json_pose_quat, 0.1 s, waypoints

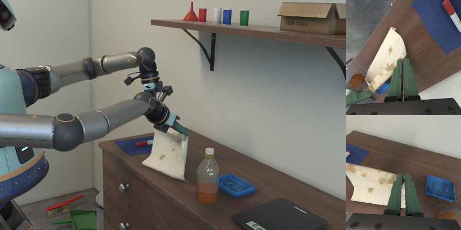R 540 296 168, 42 71 -57, 86 -51 1, 7. L 421 413 170, 20 0 -98, -6 100 -1, 2. Camera 727 -935 581, -17 95 -28, 98 19 3
{"right": {"position": [0.540, 0.296, 0.168], "rotation": [0.228, -0.768, -0.440, -0.405], "gripper": 0.007}, "left": {"position": [0.421, 0.413, 0.170], "rotation": [0.102, -0.030, 0.994, -0.003], "gripper": 0.002}}

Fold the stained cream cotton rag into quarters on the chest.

{"right": {"position": [0.517, 0.275, 0.212], "rotation": [0.211, -0.784, -0.450, -0.372], "gripper": 0.008}, "left": {"position": [0.399, 0.392, 0.215], "rotation": [0.100, -0.036, 0.994, -0.002], "gripper": 0.005}}
